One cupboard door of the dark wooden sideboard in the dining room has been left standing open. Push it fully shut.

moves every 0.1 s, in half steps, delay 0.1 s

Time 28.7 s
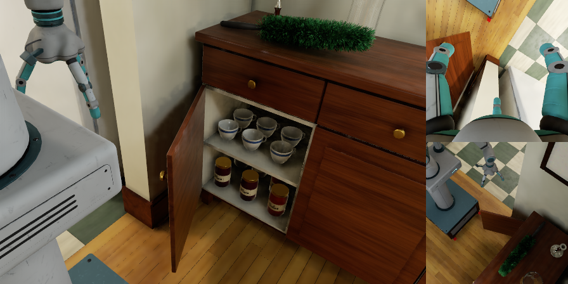C536 R413598432500600500419500559184t500394679i591553679m409553679e416442368

hold
Rt500509504i496498502m504498502
Rt500545512i478490509m521488509
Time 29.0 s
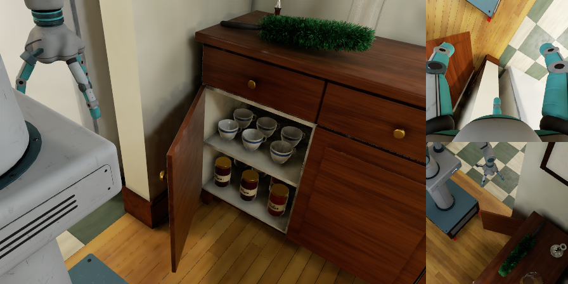C536 R413598432500600500419500559184t500395679i591553679m409553679e416442368

Rt500584508i454478512m544474512
Rt500608486i442472509m555467509
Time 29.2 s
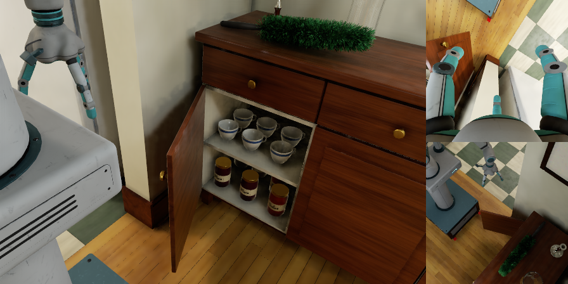C536 R413598432500600500419500559152t500425689i579547685m421546685e416442368

Rt500590470i450475502m548471502
Rt500550475m529483498
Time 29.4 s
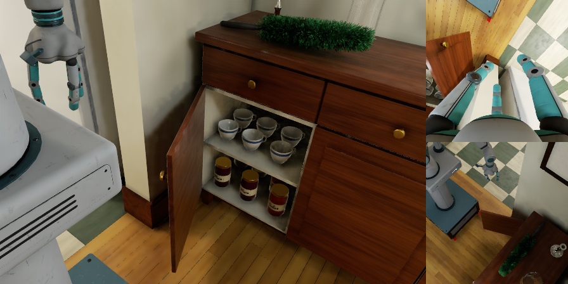C536 R413598432500600500419500559048t500499682i542529692m456525692e416442368

Ri487493498
Rt500509493i495497499
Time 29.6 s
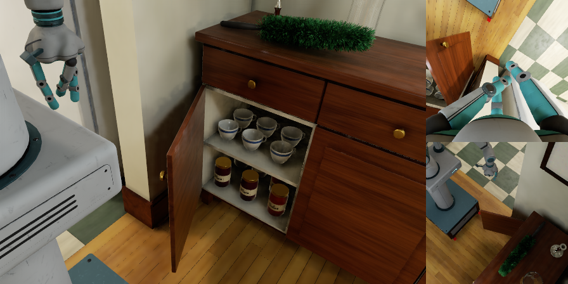C536 R413598432500600500419500559039t500529664i523519690m474514690e416442368

hold
R509504500501504497500
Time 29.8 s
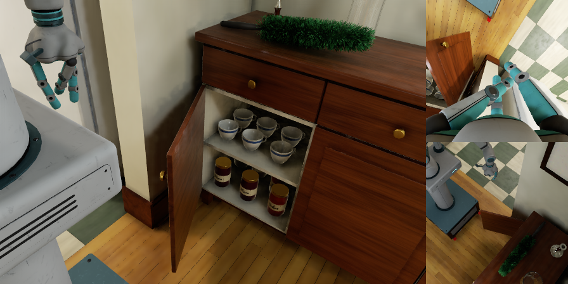C536 R413598432500600500419500559039t500533661i521518690m476513690e416442368

R521514498502508495500
R538526498504514491500
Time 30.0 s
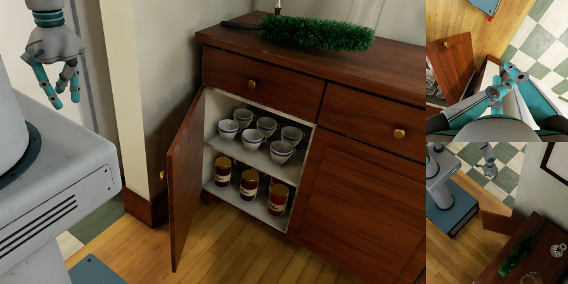C536 R415599432501600500421501561040t500535659i520518690m476513690e416442368

R555536498507522487500
R564542498508528485500
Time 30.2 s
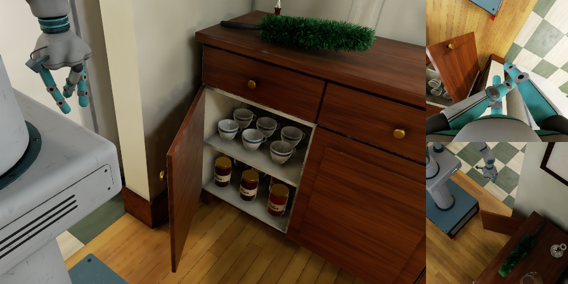C536 R420602432505600502425503566040t500535659i520518690m476513690e416443370

R569546498510528484500
R571546501510528484500
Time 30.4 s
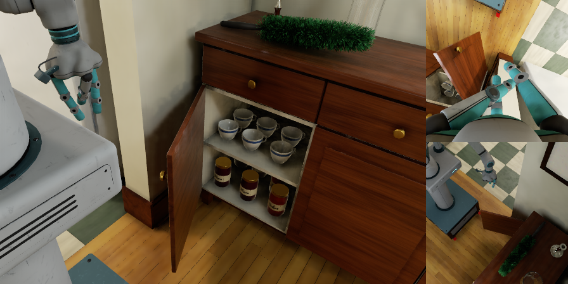C536 R428607431511599503433505574040t500535659i520518690m476513690e417445372

R571546501509528482500
R571546501510528481500
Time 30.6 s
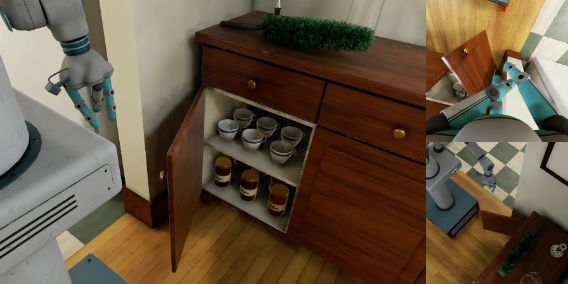C536 R436613432518598504441507581040t500535659i520518690m476513690e419449374

R571548501511528483500
R570548504510528484500
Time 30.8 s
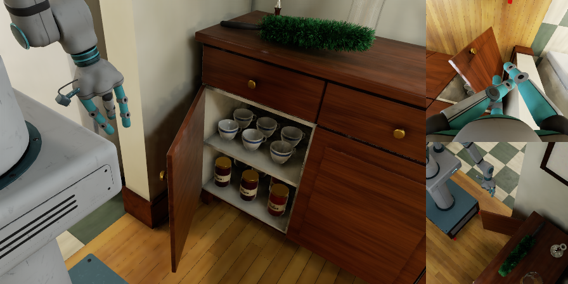C536 R444618431525597505451508587040t500535659i520518690m476513690e422454376

R573546505509528482500
R571544506510528481500
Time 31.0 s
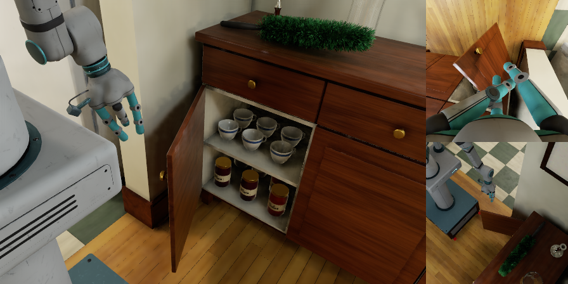C536 R452624432531595504461509592040t500535659i520518690m476513690e425459378

R568544505511526483500
R556536503509520486500
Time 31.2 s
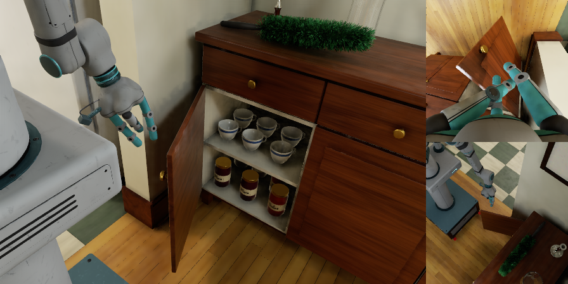C536 R460629432538593503472508596040t500535659i520518690m476513690e427465380

R539526502506514490500
R524512503503508494500
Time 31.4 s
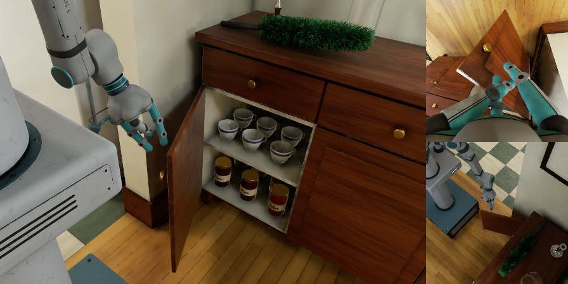C536 R466632432542591503479507598040t500535659i520518690m476513690e430471381

R510504502
R501500502502500499500
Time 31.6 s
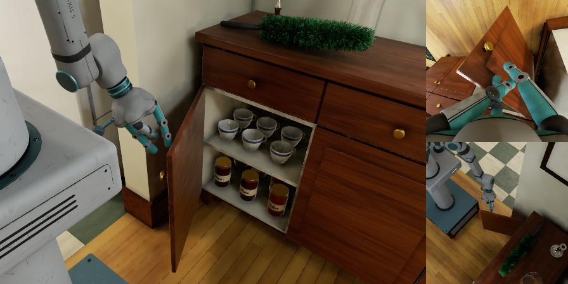C536 R468633433543590502481507598040t500535659i520518690m476513690e431473382

hold
hold
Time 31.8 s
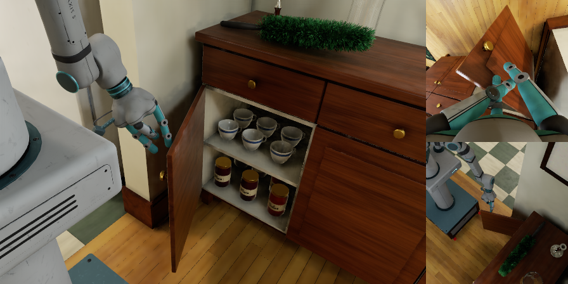C536 R468634433544590503481506598040t500535659i520518690m476513690e431473382

R508498498
R521500496
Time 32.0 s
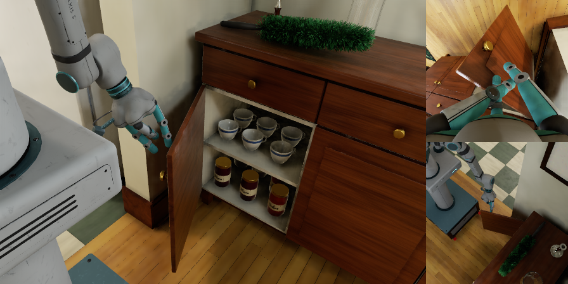C536 R468633433544590503481506598040t500535659i520518690m476513690e431473382

R530500493499498498500
R538500491500496496500
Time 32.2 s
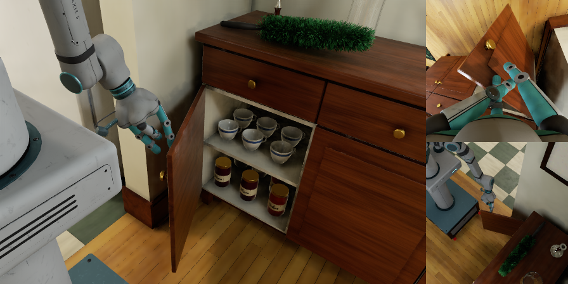C536 R471634432544590503481506598039t500535659i520518690m477513689e432473381

R553502488499492494500
R566502488499490494500
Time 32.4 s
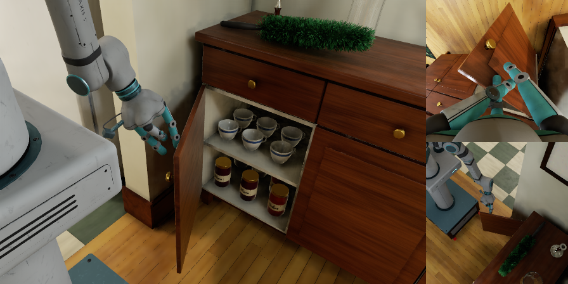C536 R475634431545589503479507598039t500535659i520518690m477513689e435474381

R577500491498488492500
R585500494500486491500
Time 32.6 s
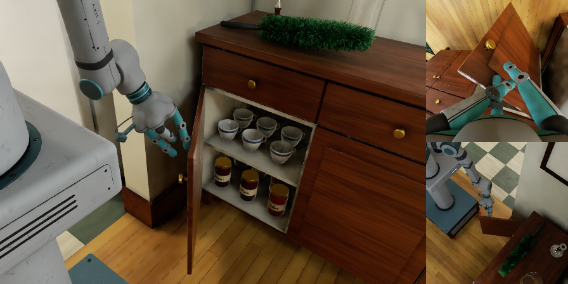C536 R483634430547588505475508597039t500535659i520518690m477513689e439475379

R591500497500486491500
R592502504499486489500
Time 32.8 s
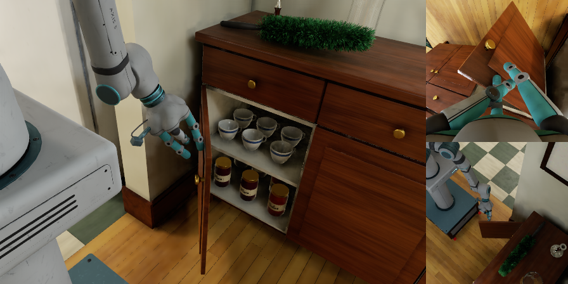C536 R493634429550586507470510595039t500535659i520518690m477513689e445476377

R591502511499486489500
R589502515499486489500
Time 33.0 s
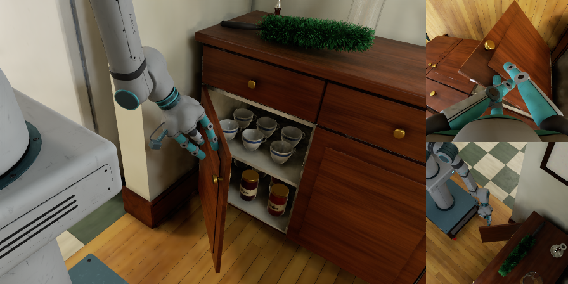C536 R504634430553585509466512593039t500535659i520518690m477513689e450478375

R590500521499486489500
R587500524499486489500
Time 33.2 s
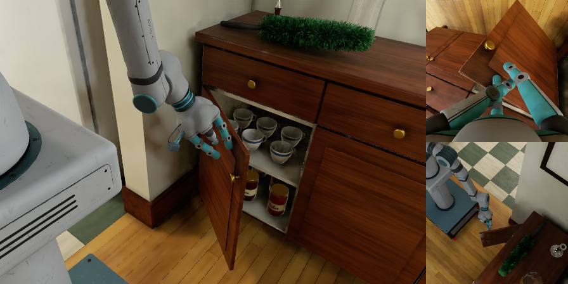C536 R514634432555583511461514591039t500535659i520518690m477513689e455481374

R586500532501484488500
R583502538501484488500
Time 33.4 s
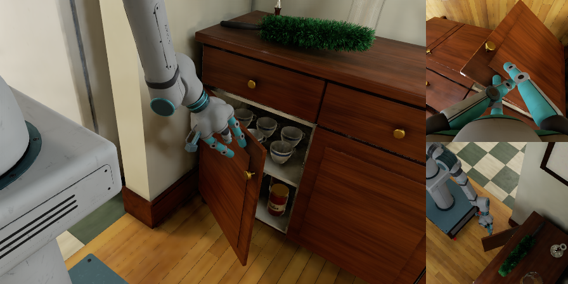C536 R524634435558581513457516589039t500535659i520518690m477513689e460484374

R580500542500486491500
R578500545500486491500
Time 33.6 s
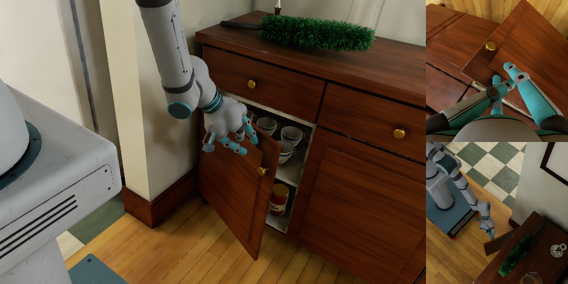C536 R533635439560578516453518586039t500535659i520518690m477513689e464488374

R570500547499486489500
R558500546500486491500
